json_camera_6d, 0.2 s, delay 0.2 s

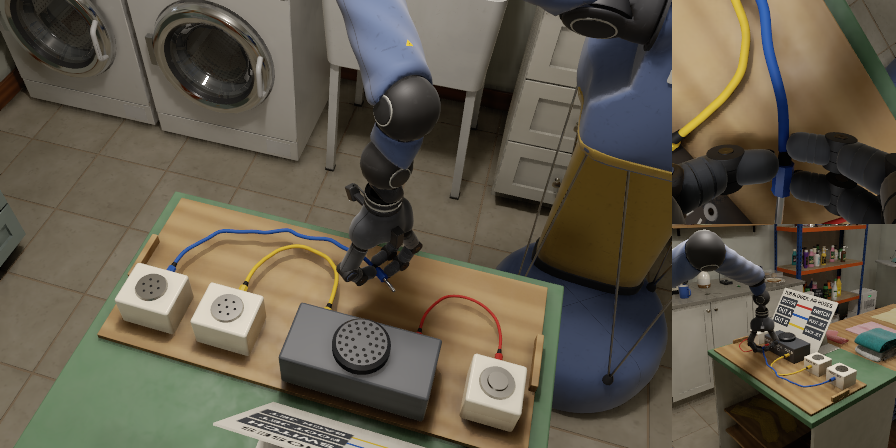R 71 84 1137, -1 65 76, 83 -41 37, 6, tips 0 -15 158, 15 11 160, -15 15 159. Base. Camera 1858, 1 -64 -77
{"arm": {"position": [0.071, 0.084, 1.137], "rotation": [-0.553, -0.634, 0.541, 0.833, -0.414, 0.366], "gripper": 0.006, "thumb": [0.000, -0.015, 0.158], "index": [0.015, 0.011, 0.160], "middle": [-0.015, 0.015, 0.159]}, "base": [0.000, 0.000, 0.000]}

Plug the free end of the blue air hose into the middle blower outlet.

{"arm": {"position": [0.075, 0.096, 1.129], "rotation": [-0.195, -0.745, 0.638, 0.981, -0.140, 0.136], "gripper": 0.000, "thumb": [0.000, 0.000, 0.149], "index": [0.015, -0.004, 0.152], "middle": [-0.015, 0.002, 0.153]}, "base": [0.000, 0.000, 0.000]}
